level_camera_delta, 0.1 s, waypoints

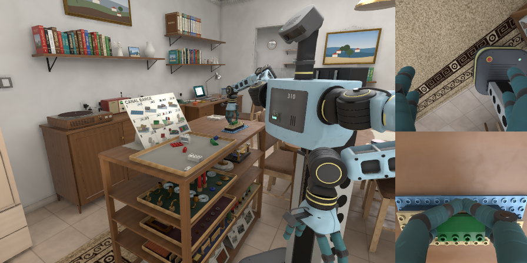R 236 369 1542, 0 100 0, 63 0 78, 0, tips 19 -3 130, 19 6 130, -19 37 131, -19 -36 131. L 264 422 425, 0 100 0, -31 0 95, 112, tips 19 66 131, 19 -66 131, -19 -66 131, -19 66 131. Base. Camera 421, 0 27 96, 100 2 0

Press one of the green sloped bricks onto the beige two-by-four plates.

R498501500500500500500t500519487i500470478m500463488r500537488 L499500500500500500500 B500500501
